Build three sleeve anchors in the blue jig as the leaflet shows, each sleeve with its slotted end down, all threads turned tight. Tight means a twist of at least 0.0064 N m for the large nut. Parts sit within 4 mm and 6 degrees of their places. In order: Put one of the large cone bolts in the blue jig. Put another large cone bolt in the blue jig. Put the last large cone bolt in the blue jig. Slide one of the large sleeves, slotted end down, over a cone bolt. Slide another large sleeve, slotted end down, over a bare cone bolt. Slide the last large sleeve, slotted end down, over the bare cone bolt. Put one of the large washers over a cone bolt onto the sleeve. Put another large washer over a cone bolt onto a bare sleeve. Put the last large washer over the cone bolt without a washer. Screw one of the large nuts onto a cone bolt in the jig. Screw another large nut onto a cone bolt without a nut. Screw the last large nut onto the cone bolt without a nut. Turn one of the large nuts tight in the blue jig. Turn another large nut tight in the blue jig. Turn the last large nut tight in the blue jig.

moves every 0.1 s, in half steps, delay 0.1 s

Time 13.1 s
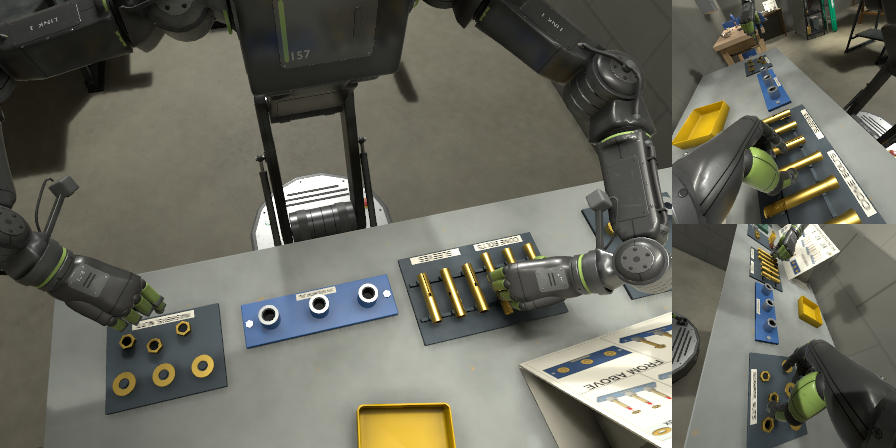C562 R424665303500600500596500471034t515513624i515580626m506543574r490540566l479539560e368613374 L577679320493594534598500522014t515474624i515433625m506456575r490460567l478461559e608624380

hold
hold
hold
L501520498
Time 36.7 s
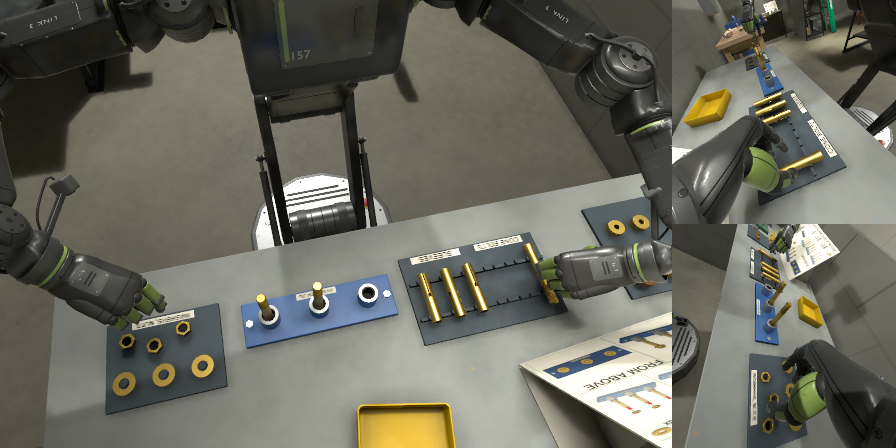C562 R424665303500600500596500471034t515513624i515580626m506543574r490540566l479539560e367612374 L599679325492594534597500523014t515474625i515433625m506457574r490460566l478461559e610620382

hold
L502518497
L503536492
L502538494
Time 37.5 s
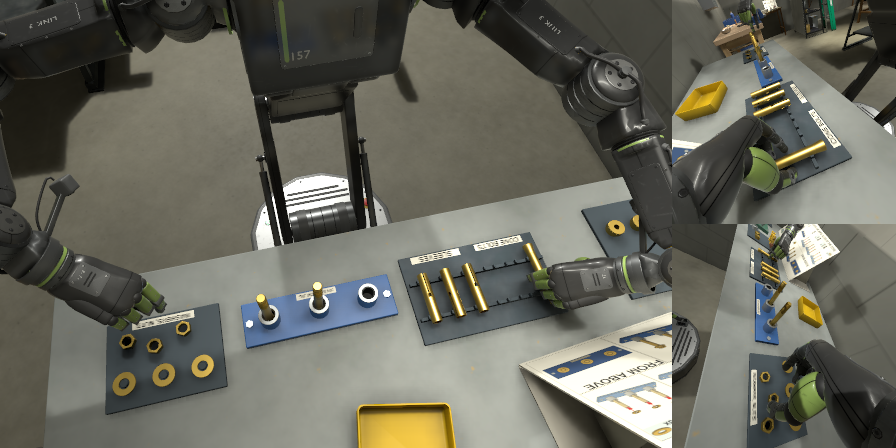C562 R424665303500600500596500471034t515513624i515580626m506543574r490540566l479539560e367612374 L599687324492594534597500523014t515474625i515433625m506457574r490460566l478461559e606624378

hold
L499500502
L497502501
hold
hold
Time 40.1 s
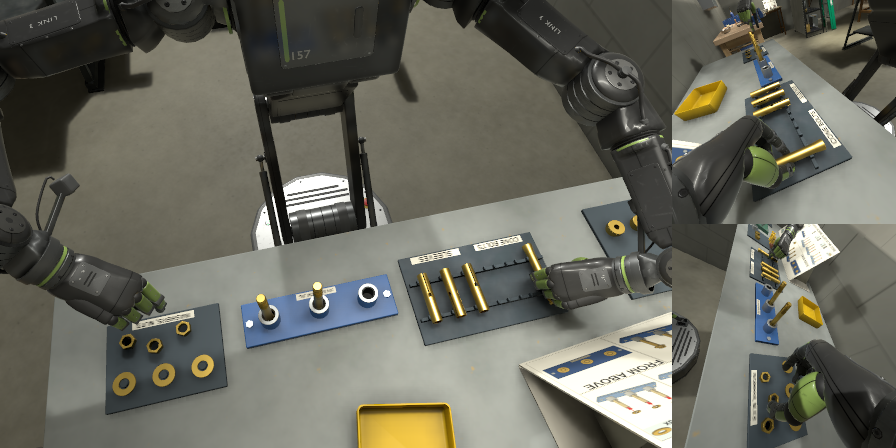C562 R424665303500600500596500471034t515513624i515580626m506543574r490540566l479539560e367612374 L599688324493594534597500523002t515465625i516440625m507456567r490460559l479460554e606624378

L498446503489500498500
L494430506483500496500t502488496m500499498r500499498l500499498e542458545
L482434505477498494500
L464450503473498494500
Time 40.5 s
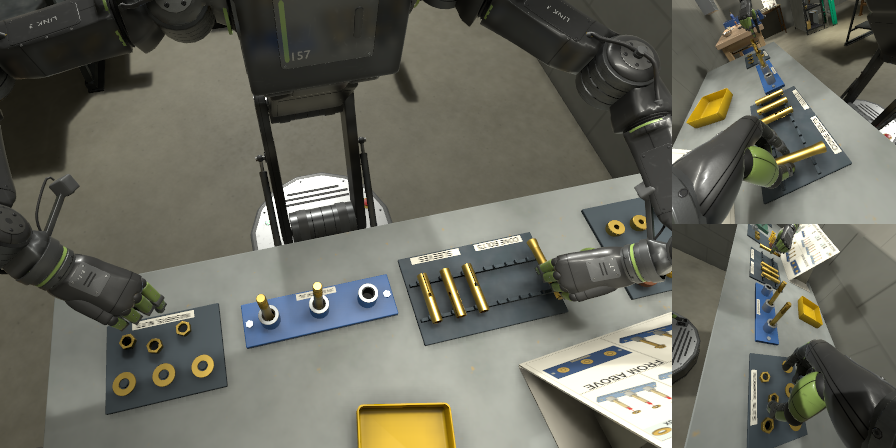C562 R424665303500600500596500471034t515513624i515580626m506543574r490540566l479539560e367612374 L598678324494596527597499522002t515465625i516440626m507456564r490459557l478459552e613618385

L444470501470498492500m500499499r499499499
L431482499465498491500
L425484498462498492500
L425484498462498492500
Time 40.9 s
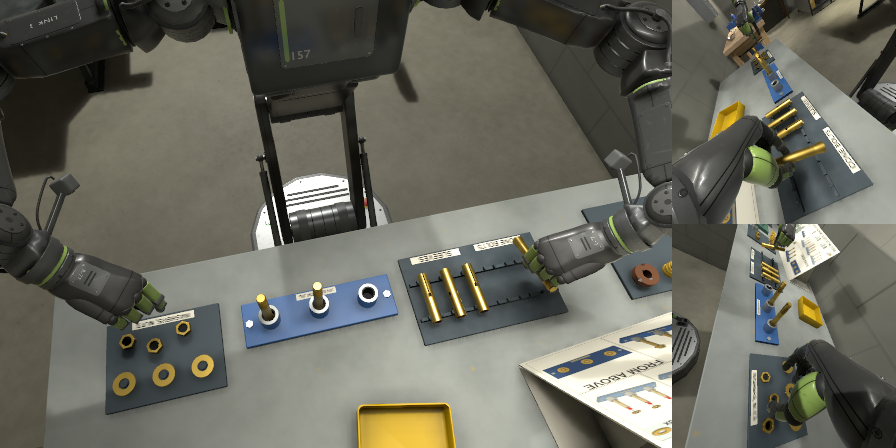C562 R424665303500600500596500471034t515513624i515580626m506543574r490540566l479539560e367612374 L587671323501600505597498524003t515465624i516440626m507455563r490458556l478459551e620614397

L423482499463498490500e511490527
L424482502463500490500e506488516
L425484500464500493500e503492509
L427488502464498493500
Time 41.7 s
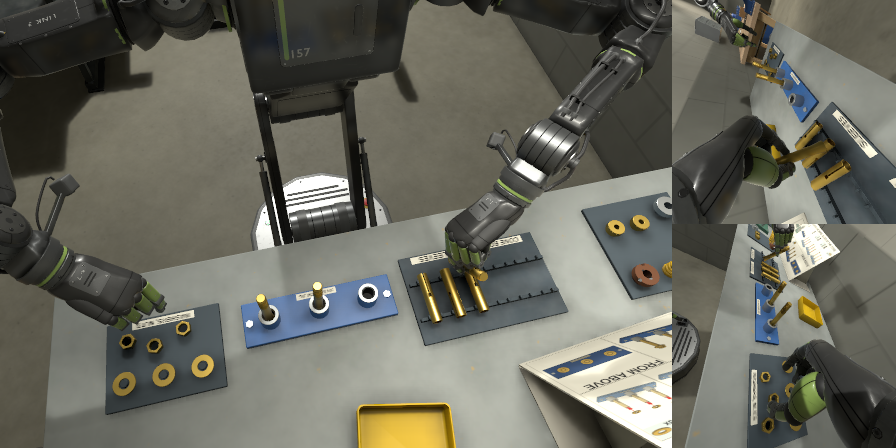C562 R424665303500600500596500471034t515513624i515580626m506543574r490540566l479539560e368612374 L555665320516587453596497527003t515465624i516440626m507455563r490457555l478459551e622613402

L426488499463498490500
L427488497463498490500
L427490497462498492500
L426492496461498490500
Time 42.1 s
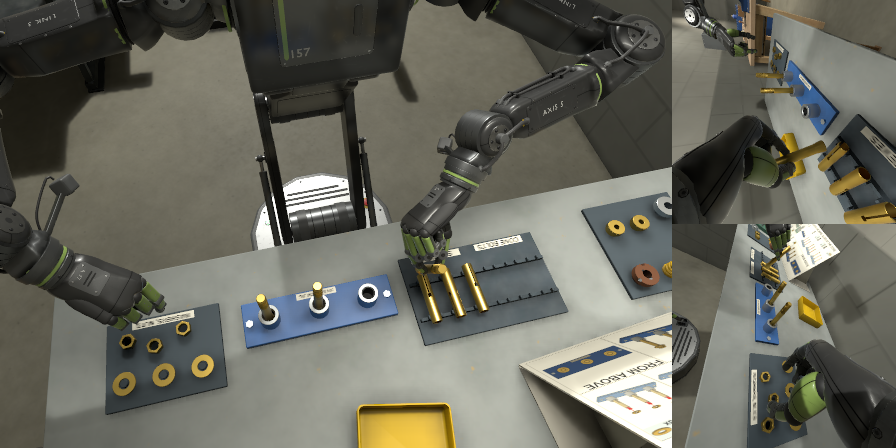C562 R424665303500600500596500471034t515513624i515580626m506543574r490540566l479539560e368612374 L539663318522570432596498529003t516465624i516440626m507455563r490457555l478459551e617622394

L426490496462498489500
L428492495462498489500e440562453
L439500498467500492500
L452508499473500494500
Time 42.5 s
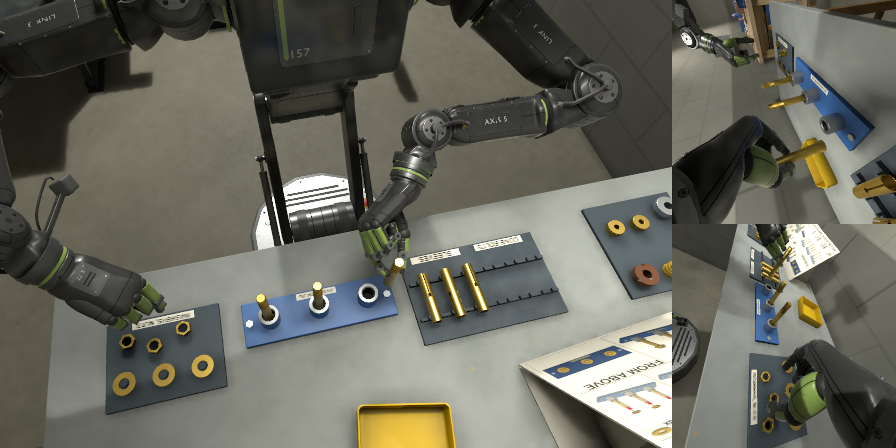C562 R424665303500600500596500471034t515513624i515580626m506543574r490540566l479539560e368612374 L523661316528547416595499531003t516465624i516440626m507455563r490457555l478459551e606636384

L473520501483500496500
L490532501492500497500
L500524500
hold
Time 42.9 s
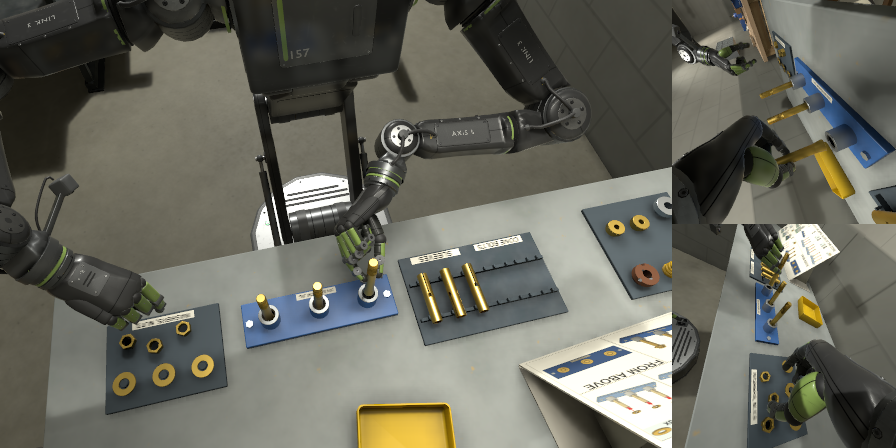C562 R424665303500600500596500471034t515513624i515580626m506543574r490540566l479539560e368612374 L516665315529535411595500531003t516465624i516440626m507455563r490457555l478459551e599646383

hold
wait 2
L502496504
L501496506
hold
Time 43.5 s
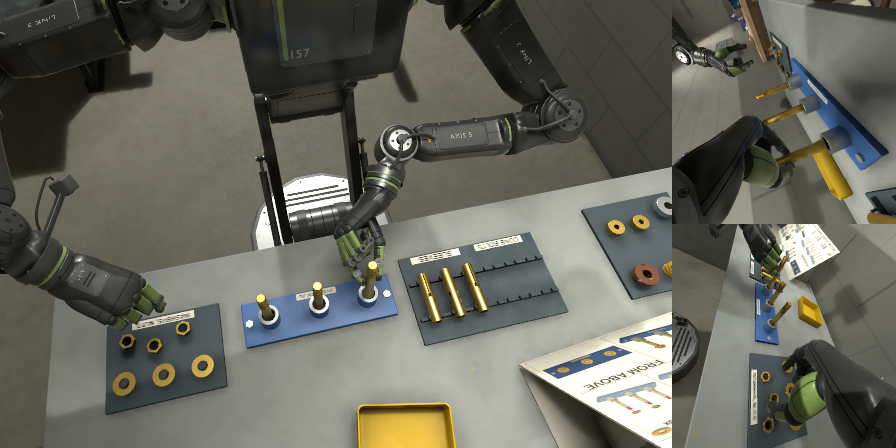C562 R424665303500600500596500471034t515513624i515580626m506543574r490540566l479539560e368612374 L516666315529534411595499531003t516465624i516440626m507455563r490457555l478459551e599646383

hold
L502502504
L502506504
L502508504
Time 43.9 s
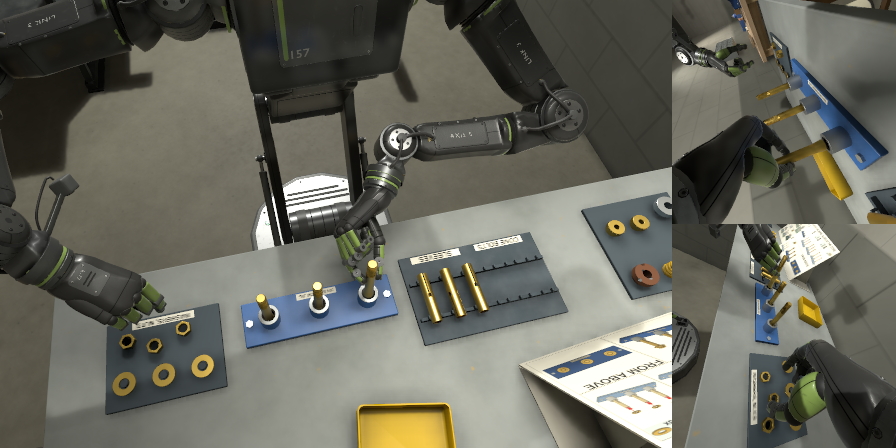C562 R424665303500600500596500471034t515513624i515580626m506543574r490540566l479539560e368612374 L516666316529534411595499531003t516465624i516440626m507455563r490457555l478459551e599646383

hold
hold
hold
L503514499503500502500
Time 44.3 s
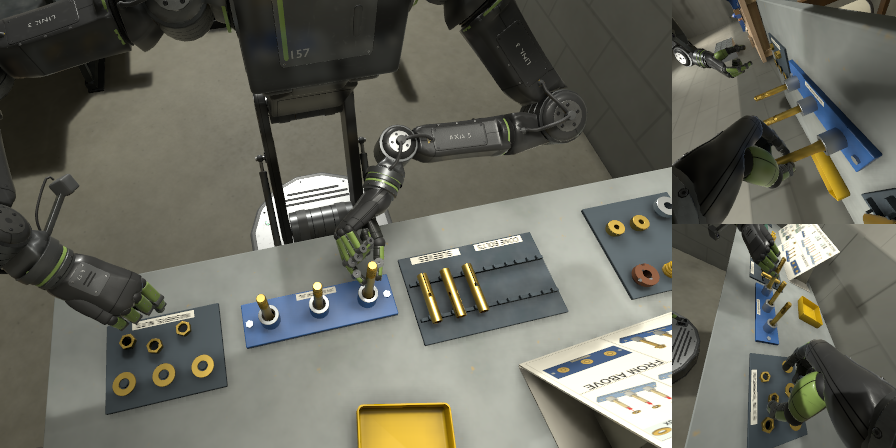C562 R424665303500600500596500471034t515513624i515580626m506543574r490540566l479539560e368612374 L516668316529534411595499531003t516465624i516440626m507455563r490457555l478459551e599647384

L504530498505500503500
L504530498
L502520501501500503500t501489497i501511496
L501508503
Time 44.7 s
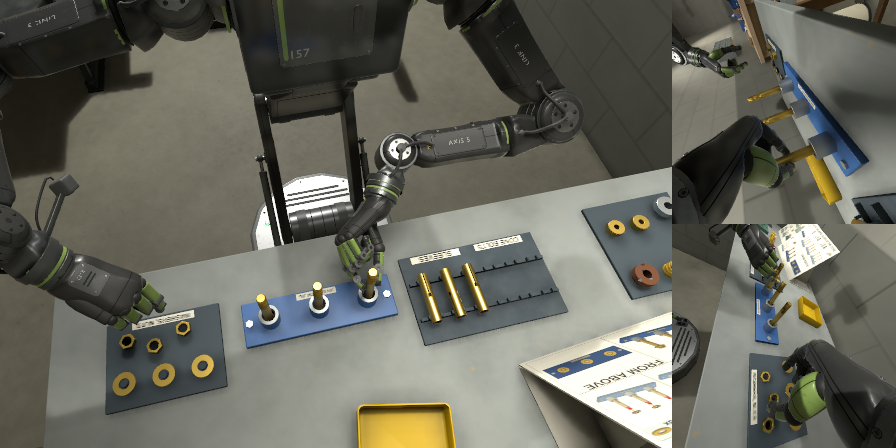C562 R424665303500600500596500471034t515513624i515580626m506543574r490540566l479539560e368612374 L516673315529537412595500531003t516465624i516440626m507455563r490457555l478459551e598649385

hold
hold
L501498503t501494498i501506498
Lt500499500i500500501
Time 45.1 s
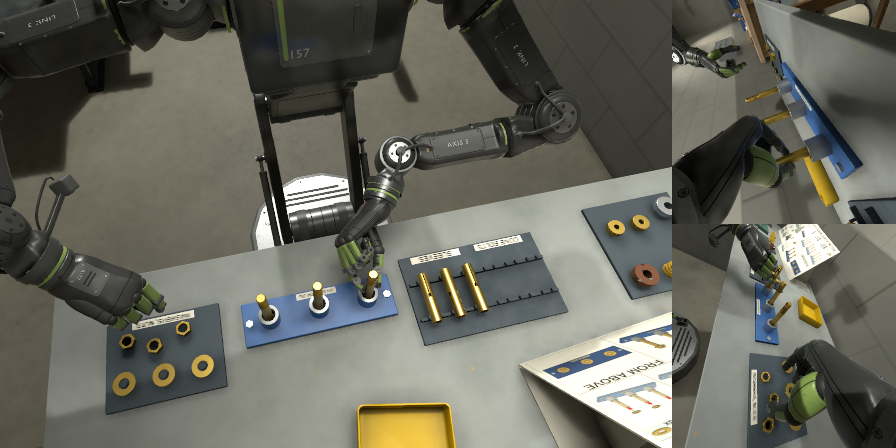C562 R424665303500600500596500471034t515513624i515580626m506543574r490540566l479539560e368612374 L516674315528537412595501531003t516465625i516440625m507455563r490457555l478459551e598650386

Lt500502500i500498500
Lt500504500i500496500
Lt500512499i500490499m500500502r500501502l500501501
Lt499510500m500502507r500502506l501502505
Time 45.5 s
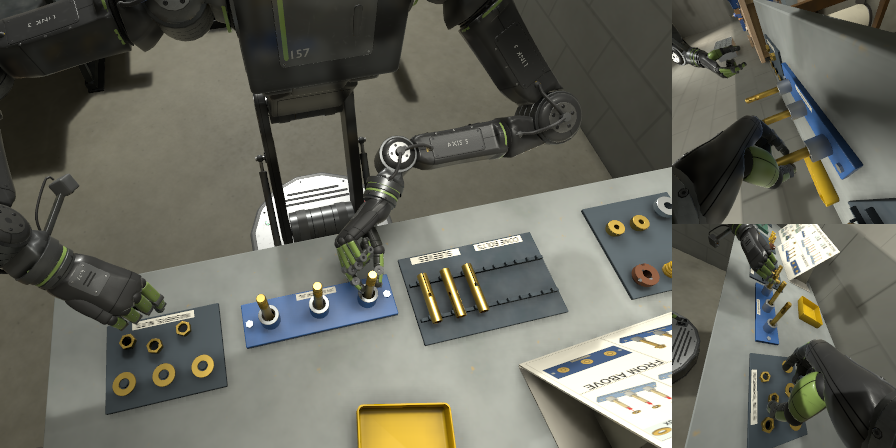C562 R424665303500600500596500471034t515513624i515580626m506543574r490540566l479539560e368612374 L516674315528537412595501531007t516468625i516437626m507455563r490457555l478459551e598650386

Lt499506500i499495500m500500506r500501504l500501504
Lm499500506r500500503
L499496509m499501505r500501505l501501504
L497492519i500501500m500500502r500501505l501501504e499496494
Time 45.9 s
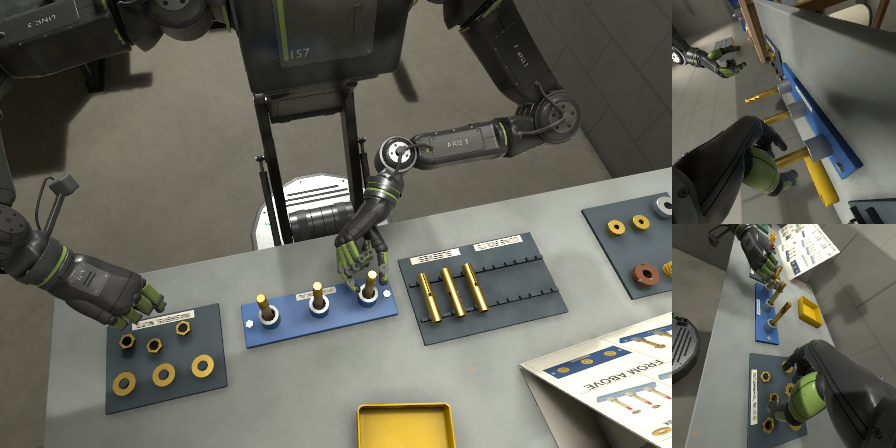C562 R424665303500600500596500471034t515513624i515580626m506543574r490540566l479539560e368612374 L516674315528537412595501531020t515477625i515429625m507455570r490459560l478460555e598650386

L494486530503500499500m500500502e500496493
L494480537508500503500m500500502r500500502l500500502e501494496
L503480531517500504500e508484496
L518486509527500506500e520464492
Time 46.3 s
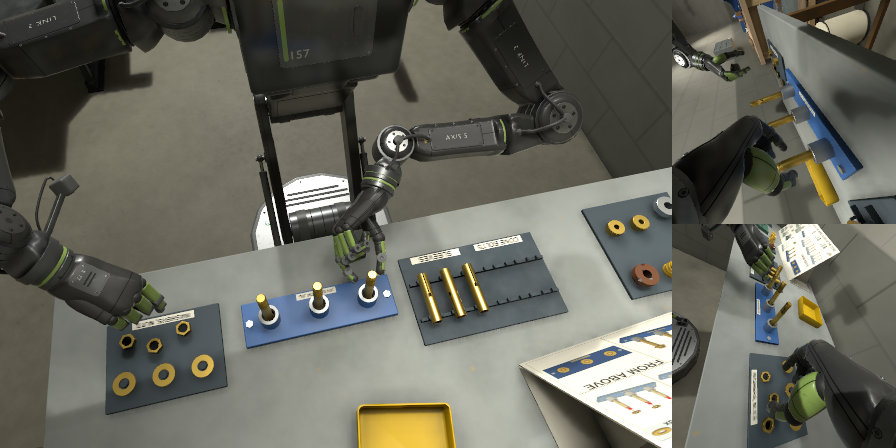C562 R424665303500600500596500471034t515513624i515580626m506543574r490540566l479539560e368612374 L515672321528540413595501531019t515477625i515429625m506456573r490460565l478461559e599649385

L528490495532502509500e528450490
L528490490535502512500
L527490492537502510500
L527492492537502510500
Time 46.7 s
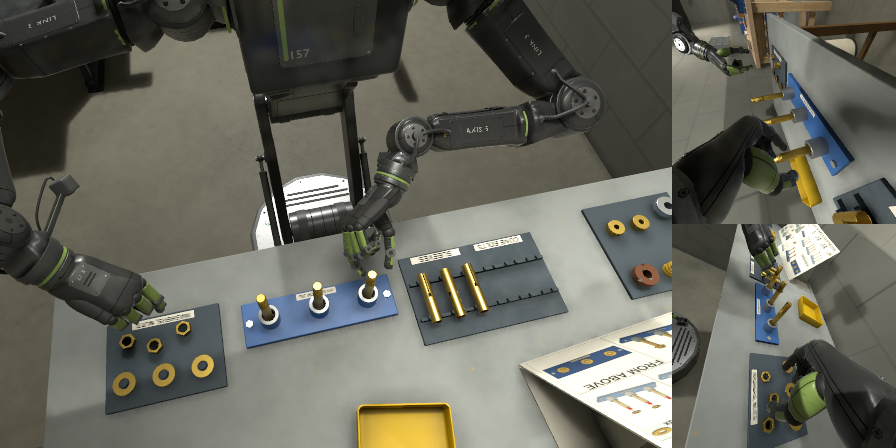C562 R424665303500600500596500471034t515513624i515580626m506543574r490540566l479539560e368612374 L519671321524560424595500530019t515477625i515429625m506457574r490460566l478461560e604640384

L530492491537502510500
L530494491537502510500
L528494490537502510500
L527494489537502510500
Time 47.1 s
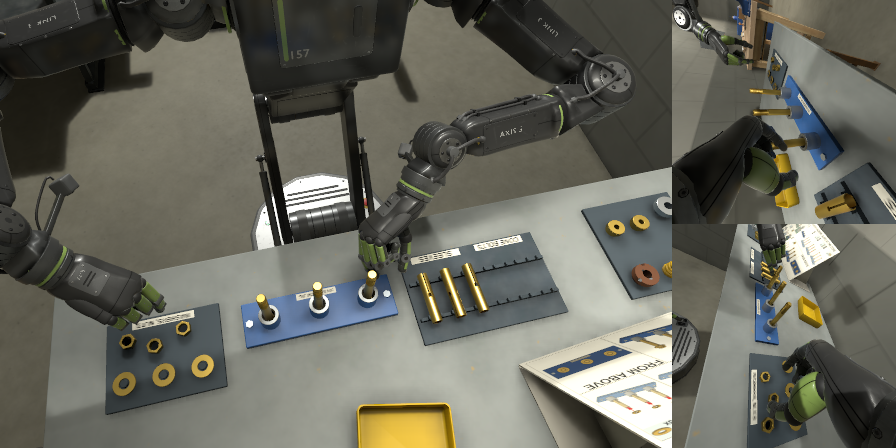C562 R424665303500600500596500471034t515513624i515580626m506543574r490540566l479539560e368612374 L525670319518580442596499528019t515477625i515429625m506457574r490460566l478461560e609628383

L529494488537500510500
L528496490537500510500
L527498492535502509500
L528496490534502511500
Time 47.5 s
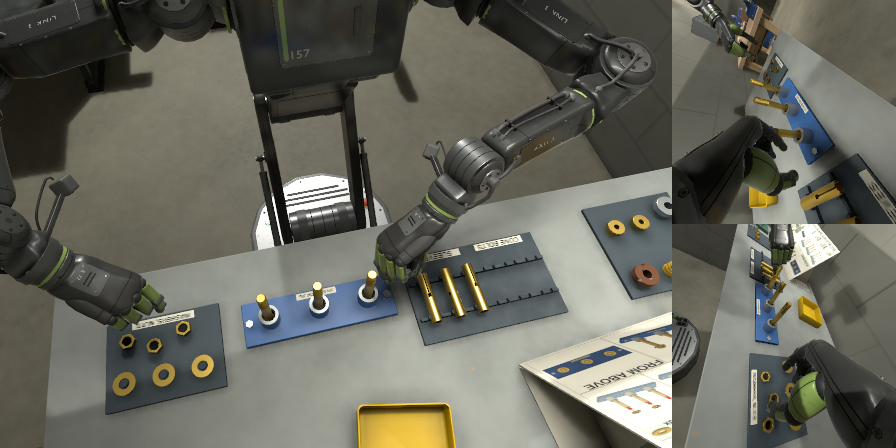C562 R424665303500600500596500471034t515513624i515580626m506543574r490540566l479539560e368612374 L531670317512593465596498527019t515477625i515429625m506457574r490460566l478461560e610620382

L529496488535502512500
L528498487537502510500
L527498489537502510500e481498478
L526498491535502509500
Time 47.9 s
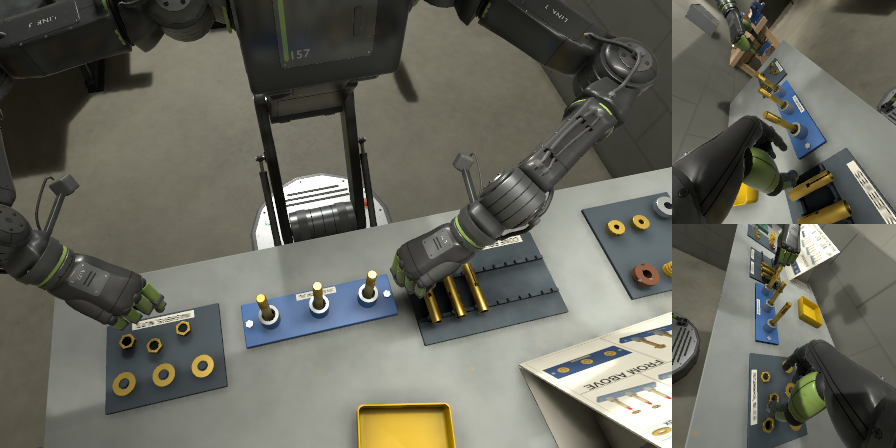C562 R424665303500600500596500471034t515513624i515580626m506543574r490540566l479539560e368612374 L536670315504599491597499525019t515477625i515429625m506457574r490460566l478461560e608619379

L528496490535502509500
L528498490537500510500
L526502491533500508500
L522510493529502507500
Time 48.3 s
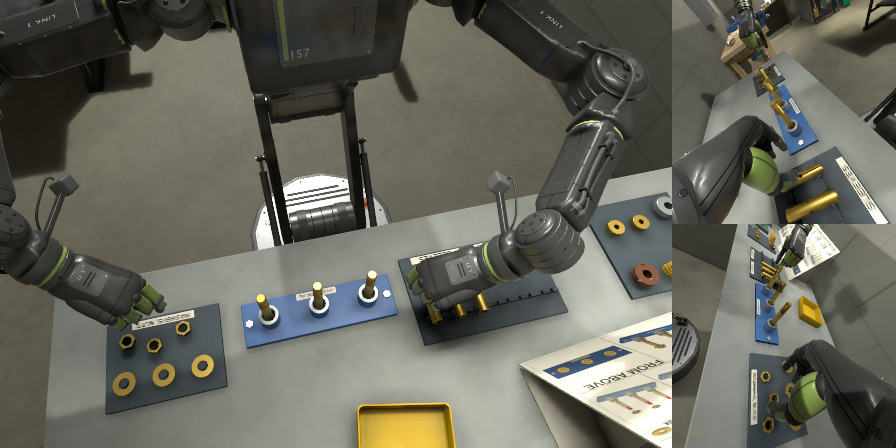C562 R424665303500600500596500471034t515513624i515580626m506543574r490540566l479539560e367612374 L542670314496598518597499524019t515477625i515429625m506457574r490460566l478461560e603620374

L516524494520502506500
L508544498511500502500
L503544502504500501500
hold
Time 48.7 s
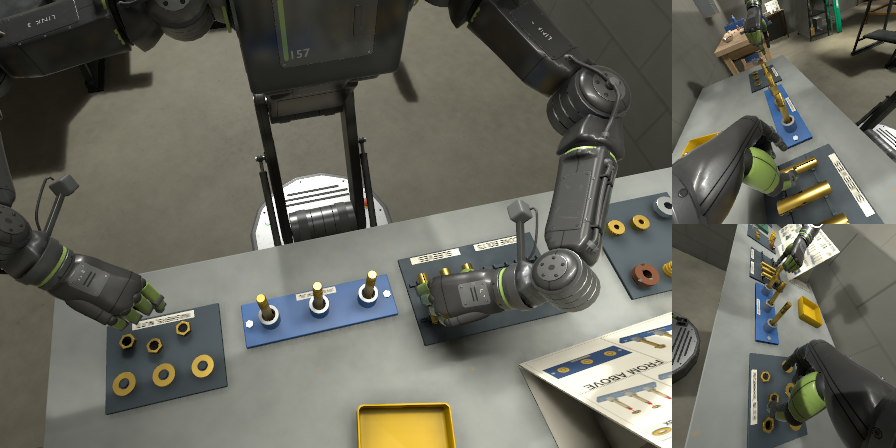C562 R424665303500600500596500471034t515513624i515580626m506543574r490540566l479539560e367612374 L545675313492594533597500523019t515477625i515429625m506457574r490460566l478461560e598623369

L502502501
hold
hold
L500520500500502500500
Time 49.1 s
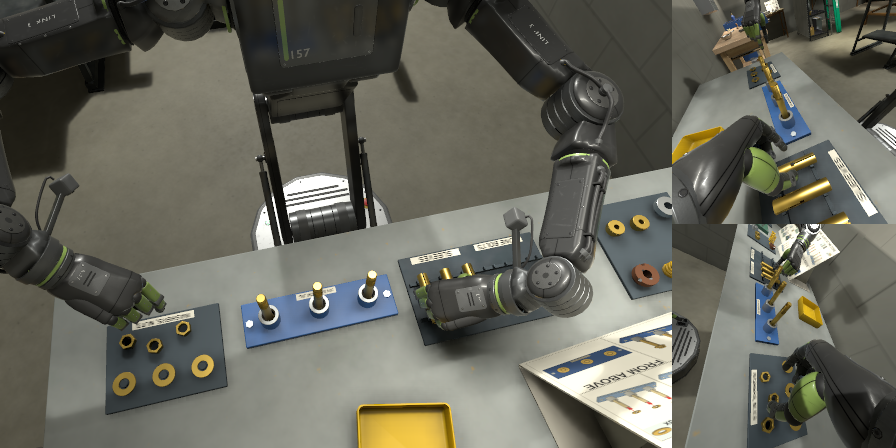C562 R424665303500600500596500471034t515513624i515580626m506543574r490540566l479539560e367612374 L545678312492594533597500523019t515477625i515429625m506457574r490460566l478461560e597625369

L498542499e482514491
L500542500500502500500
L503528502
L502514504
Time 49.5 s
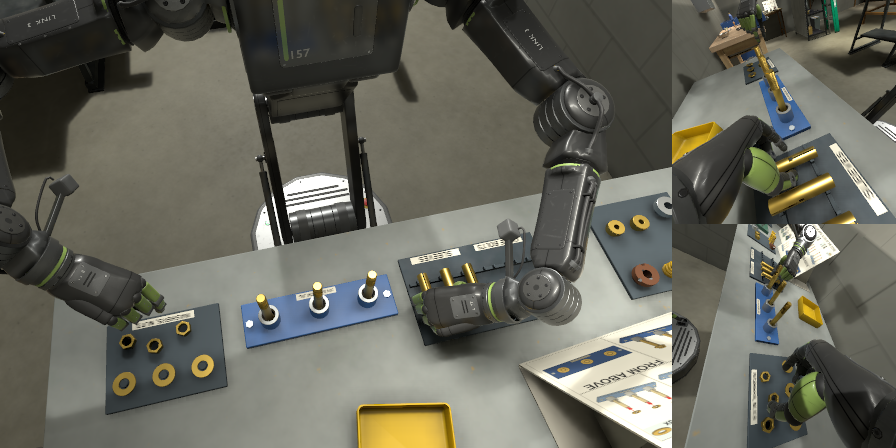C562 R424665303500600500596500471034t515513624i515580626m506543574r490540566l479539560e367612374 L545686312493594534598500521019t515477625i515429625m506457574r490460566l478461560e594627368

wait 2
L502498501
hold
Lt500494500i500505500
hold
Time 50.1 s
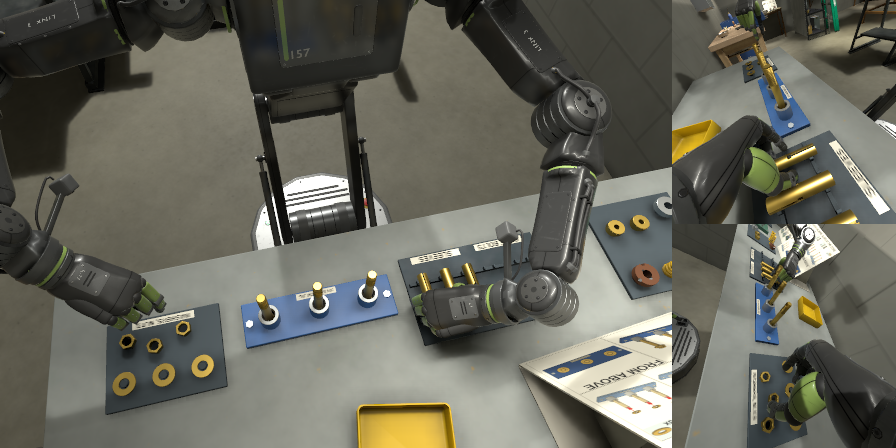C562 R424665303500600500596500471034t515513624i515580626m506543574r490540566l479539560e367612374 L545687312493594534598500521019t515477625i515429625m506457574r490460566l478461560e594628368

Lt500494500i500506500
Lt500495500i500506500
Lt500495500i500506500
Lt500500499i501506500
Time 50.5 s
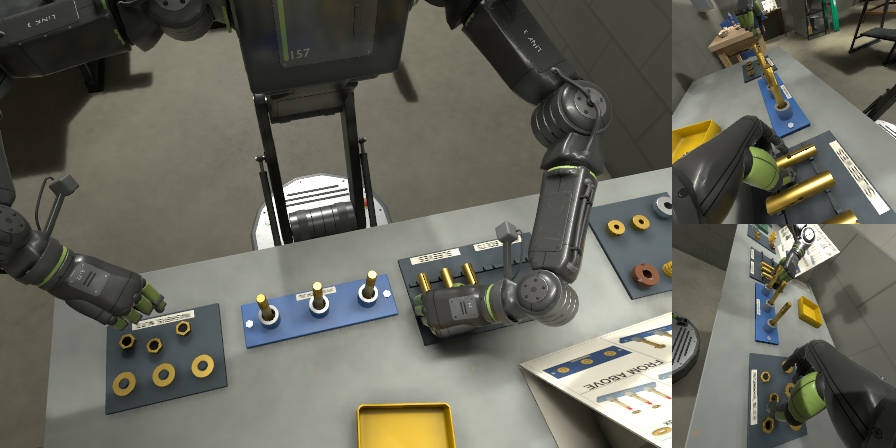C562 R424665303500600500596500471034t515513624i515580626m506543574r490540566l479539560e367612374 L545687312493594534598500521009t515470625i515436626m506457574r490460566l478461560e594628368

Lt500498499i500503499
Lt501493498i501505498m500500499r500500499l501500499
Lt501488497i501508497m500500497r500500497l501500497
Lt501486496i502511496
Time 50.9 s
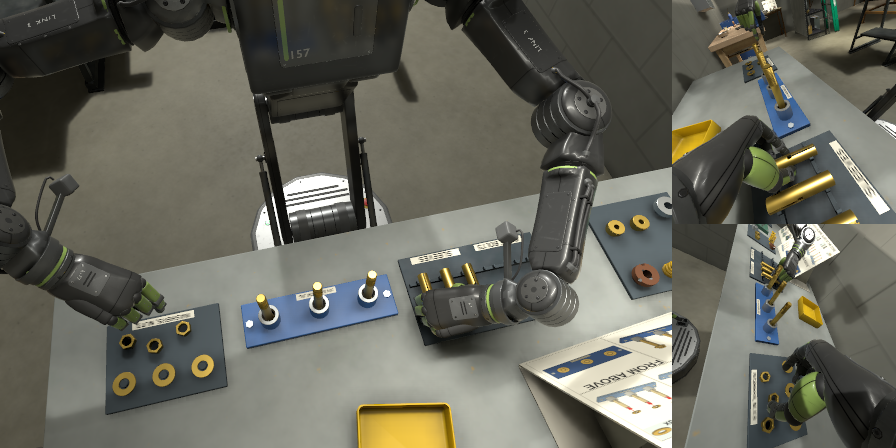C562 R424665303500600500596500471034t515513624i515580626m506543574r490540566l479539560e367612374 L545687312493594534598500521007t515470624i515439625m506456574r490460566l478461560e594628368

Lm500500497r500500497l501500497
Lm500500497r500500497l501499497
Lm500500497r500500497
Lt501488497m500500497r500500497l500500498
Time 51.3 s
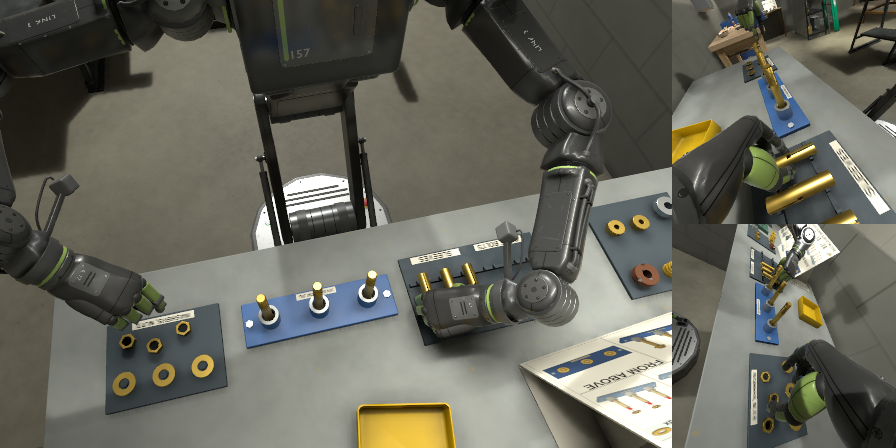C562 R424665303500600500596500471034t515513624i515580626m506543574r490540566l479539560e367612374 L545687312493594534598500521005t515468624i516440625m506456570r490460562l479461556e594628368

Lm500500497r500499497l500500498
L501496503
L502484504m500500497r500499498l500499498
L502470504498500499500
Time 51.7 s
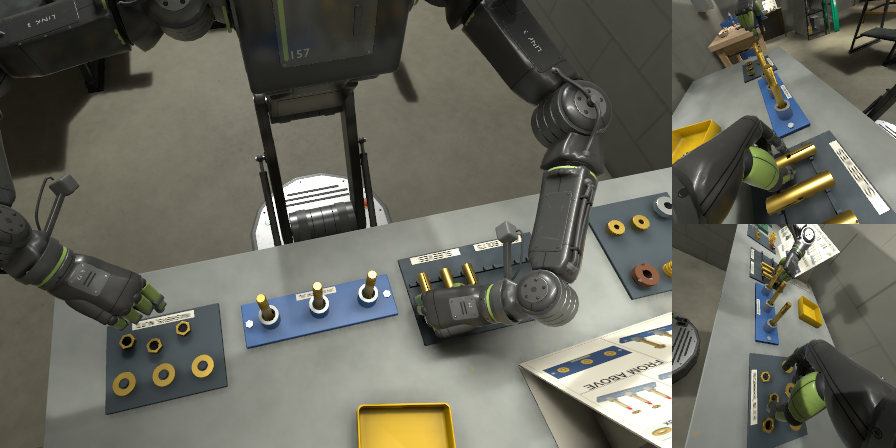C562 R424665303500600500596500471034t515513624i515580626m506543574r490540566l479539560e367612374 L545687312493594534598500521005t515468624i516440625m506456567r490460558l479460553e594628368

L501448503492500497500m500500497r500499498l500499499
L498428506485500497500
L493418510479498496500e539456521
L486420514476498493500m500499499r499498499l500499499e539454524
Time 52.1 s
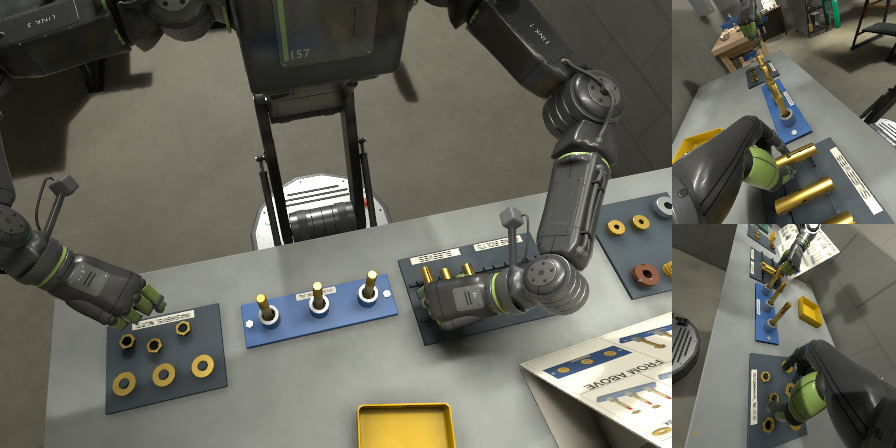C562 R424665303500600500596500471034t515513624i515580626m506543574r490540566l479539560e367612374 L545677312494596528598500521005t515468624i516440625m507456563r490459557l478459552e598624370

L481422518470498492500
L476426522467498492500
L473422523464498493500
L472428524465500491500
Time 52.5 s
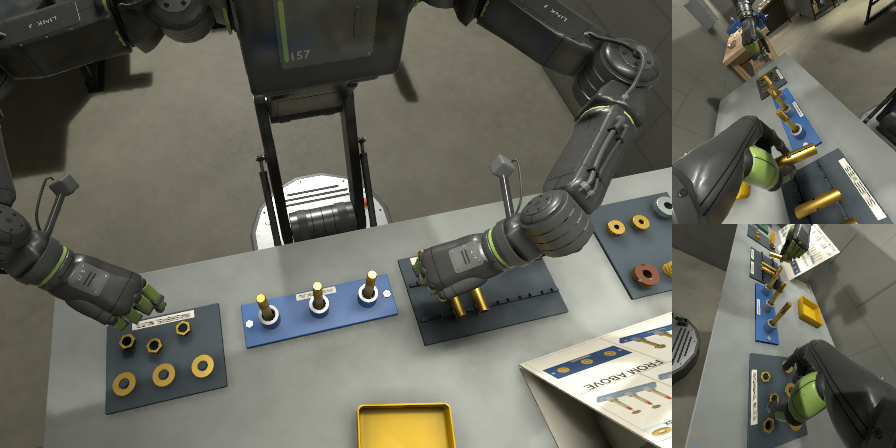C562 R424665303500600500596500471034t515513624i515580626m506543574r490540566l479539560e367612374 L541660314500600506597499523006t515468624i516440625m507455563r490457556l478458551e607614376

L464436522465500491500
L456446516465498491500e503462502
L446462509465498491500
L436474503465498491500
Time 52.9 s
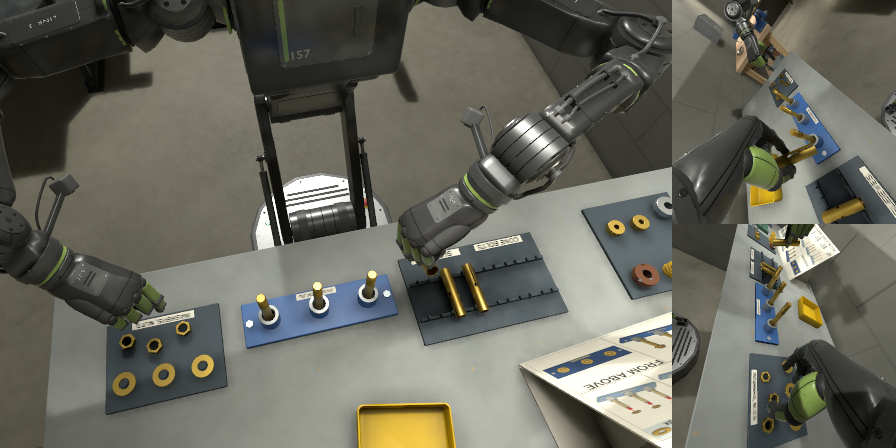C562 R424665303500600500596500471034t515513624i515580626m506543574r490540566l479539560e367612374 L533647317507598480597498525006t515468624i516440625m507455563r490457556l478458551e610606379

L428486495465498491500
L423492489463498490500
L418498489462498492500
L417500490462500492500
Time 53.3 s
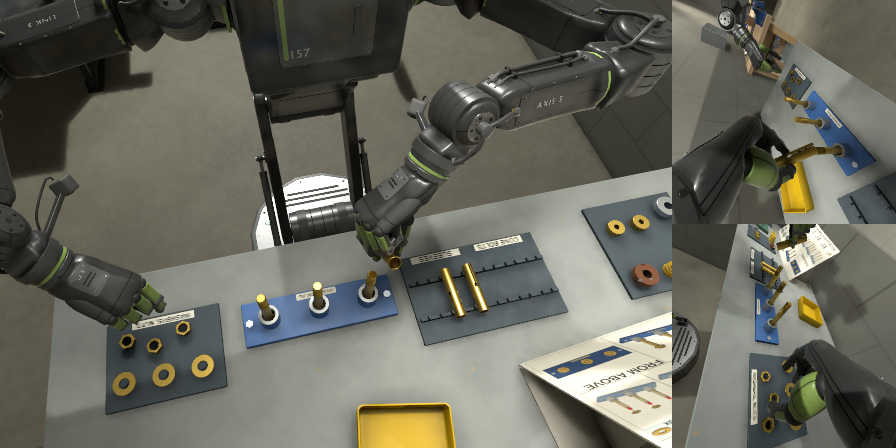C562 R424665303500600500596500471034t515513624i515580626m506543574r490540566l479539560e368612374 L518643315515588455596497527006t515468624i516440625m507455563r490457556l478458551e603603372

L419502492463500490500
L421500488463498490500e422512448
L421500488462498492500e415514450
L418502489462498492500
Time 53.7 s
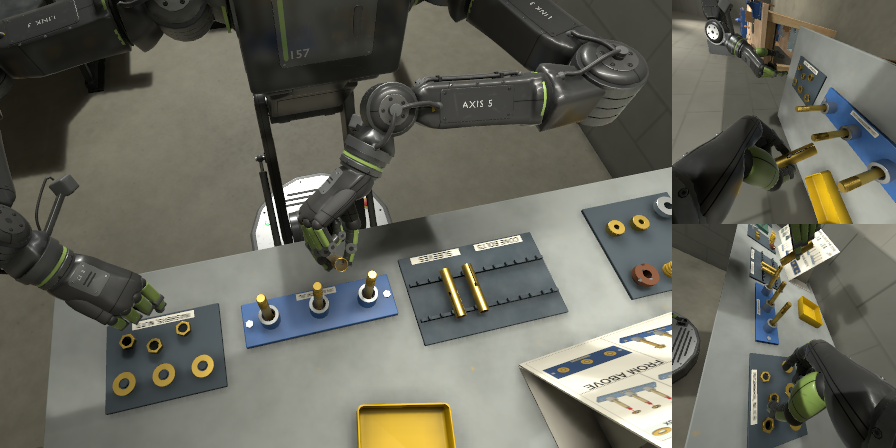C562 R424665303500600500596500471034t515513624i515580626m506543574r490540566l479539560e368612374 L500643311521572434596498528006t515468624i516440625m507455563r490457556l478458551e588605360

L418504489462498492500
L422504487463498490500
L426506489463498490500
L432506490467500492500
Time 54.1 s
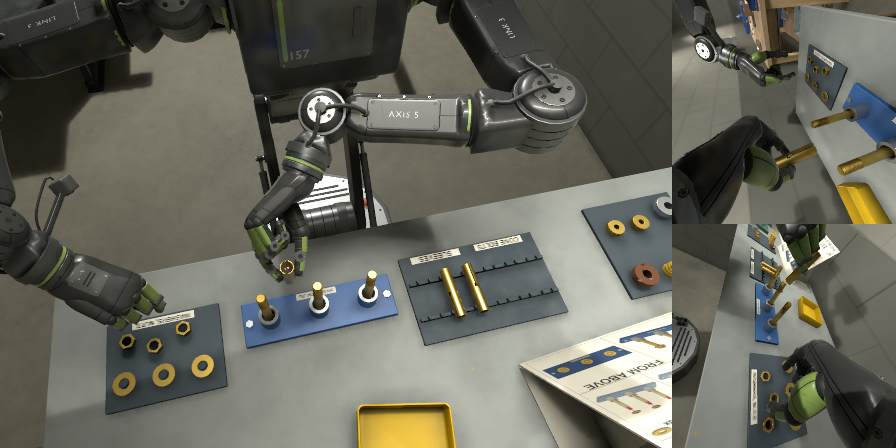C562 R424665303500600500596500471034t515513624i515580626m506543574r490540566l479539560e368612374 L482643307527550418595499530006t515468624i516440625m507455563r490457556l478458551e568610352

L455516496479500496500e446548498
L484522499491500499500e478558504
L502518501e494538506
Le498514503
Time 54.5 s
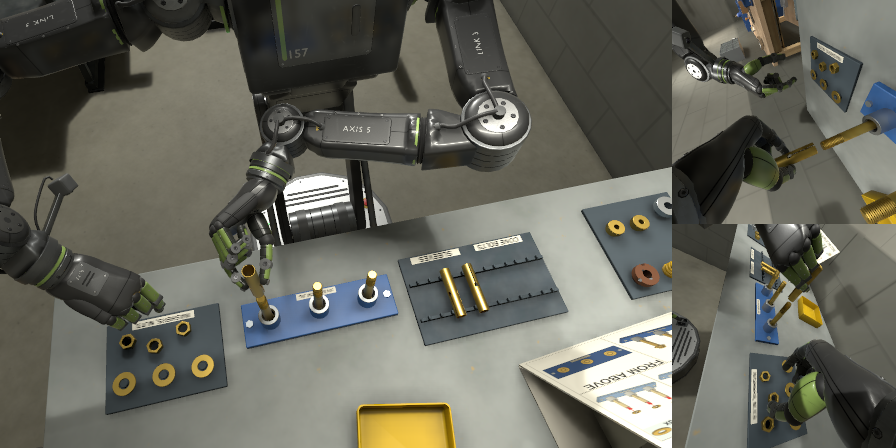C562 R424665303500600500596500471034t515513624i515580626m506543574r490540566l479539560e368612374 L472646305529535411595500531006t515468624i516440625m507455563r490457556l478458551e556619351

hold
L501498503498500499500
hold
hold
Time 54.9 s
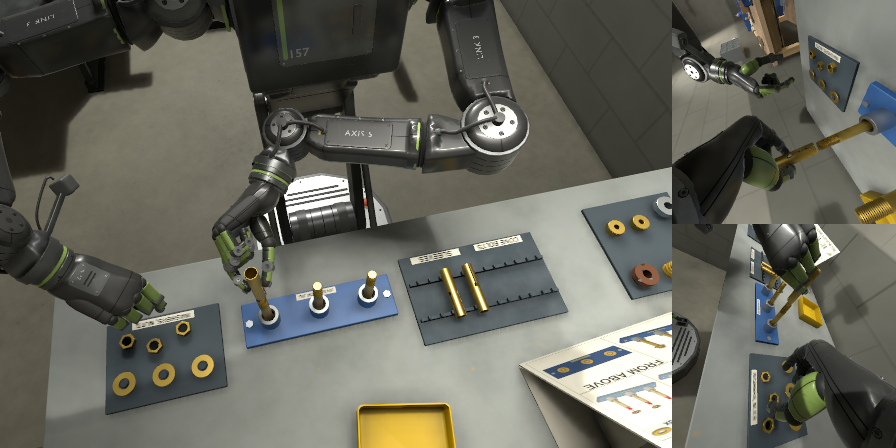C562 R424665303500600500596500471034t515513624i515580626m506543574r490540566l479539560e368611374 L472647305529534411595500531006t515468624i516440625m507455563r490457556l478458551e557620351

hold
hold
hold
L503498502
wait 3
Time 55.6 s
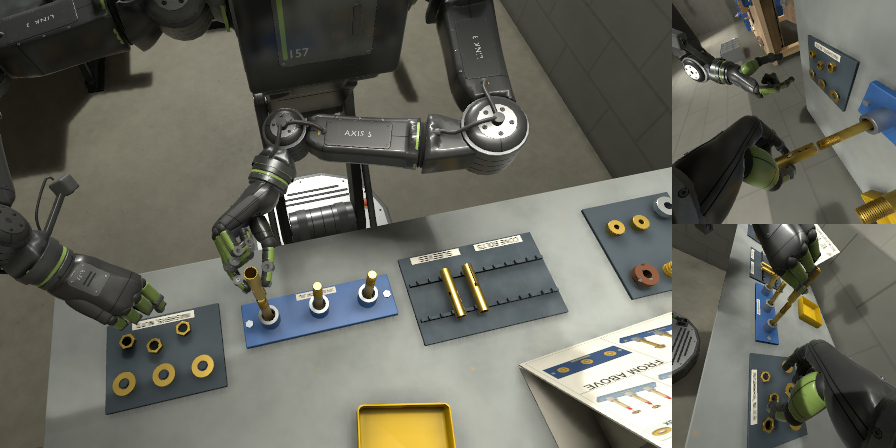C562 R424665303500600500596500471034t515513624i515580626m506543574r490540566l479539560e368611374 L472647305529534411595500531006t515468624i516440625m507455563r490457556l478458551e557620351

Le497508501
L500498500e499516502
L501498498e498520503
L501498498e498520503
L503504499e498522506
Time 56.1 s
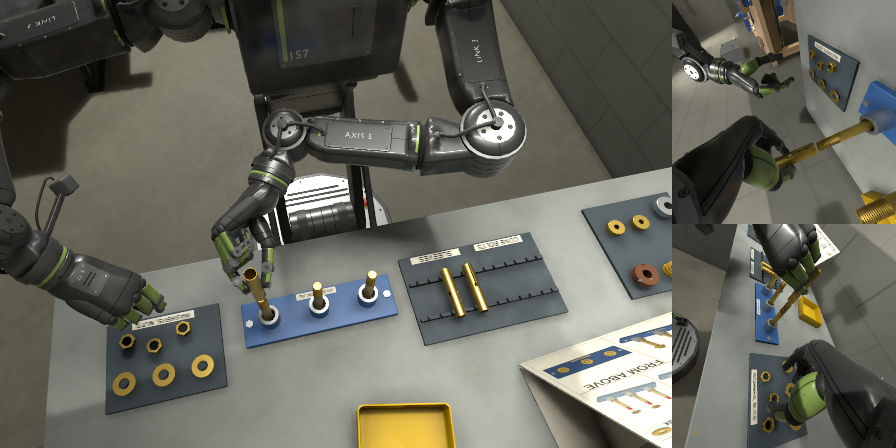C562 R424665303500600500596500471034t515513624i515580626m506543574r490540566l479539560e368612374 L472647305529534411595500531006t515468624i516440625m507455563r490457556l478458551e557623352

L503508502t502488497e498526506
L502508501e497526508
L501512503e497526508
Le497514505
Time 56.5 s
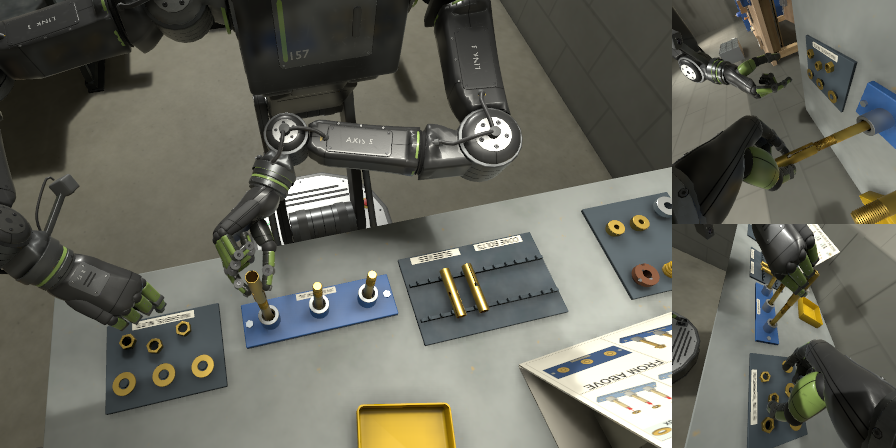C562 R424665303500600500596500471034t515513624i515580626m506543574r490540566l479539560e368612374 L472649304529534411595500531006t516468624i516440625m507455563r490457556l478458551e557628353

hold
hold
L503516502e500524507
L505534503e501546517
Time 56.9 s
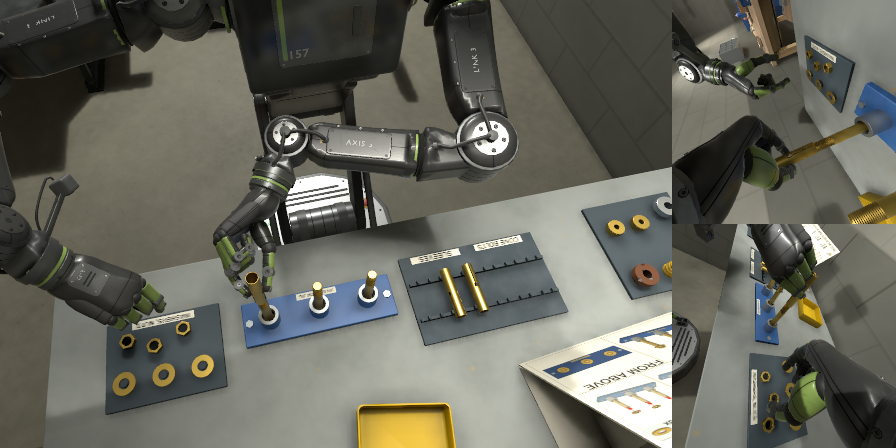C562 R424665303500600500596500471034t515513624i515580626m506543574r490540566l479539560e368612374 L472650304529534411595500531006t516468624i516440625m507455563r490457556l478458551e557630354

L504542505e501544517
L503544507
L503552507
L501554506
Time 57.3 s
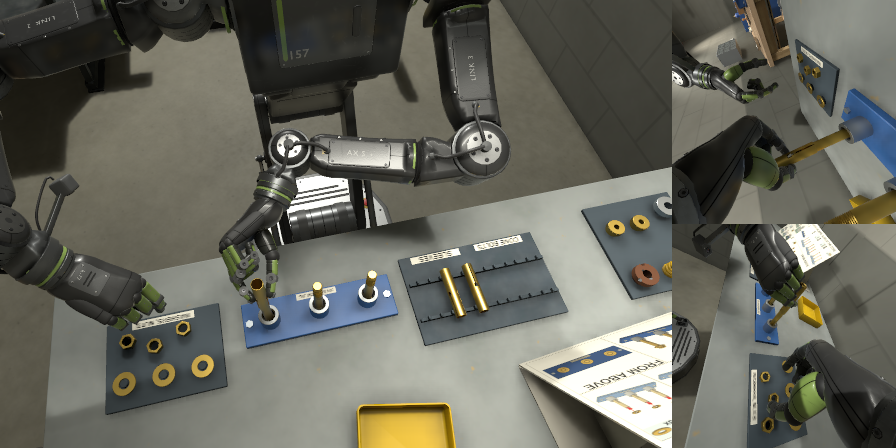C562 R424665303500600500596500471034t515513624i515580626m506543574r490540566l479539560e368612374 L473659305529534411595500531006t516468624i516439625m507455563r490457556l478458551e557639357

L499556504
L501556503
L502542501
L502528501
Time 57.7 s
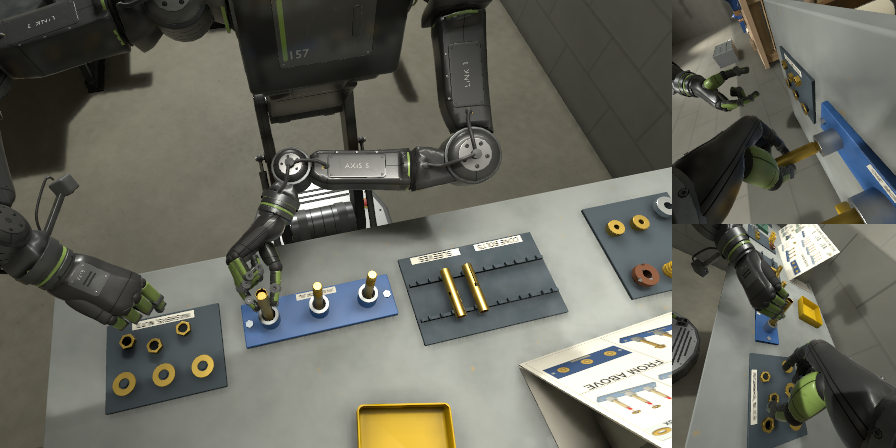C562 R424665303500600500596500471034t515513624i515580626m506543574r490540566l479539560e368612374 L472671305529534411595500531006t516468624i516439625m507455563r490457556l478458551e557646360

L502512501
hold
hold
Lt501491498i501508498
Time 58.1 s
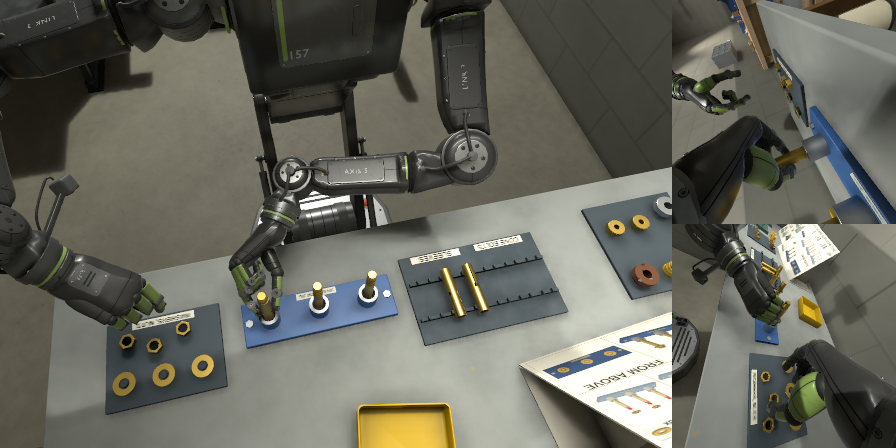C562 R424665303500600500596500471034t515513624i515580626m506543574r490540566l479539560e368612374 L472675305529534411595500531006t516468624i516439625m507455563r490457556l478458551e557647362

L502498504t500497499i500503499
Lt500501500i500499500
Lt500503500i500497500
Lt500505500i500495500
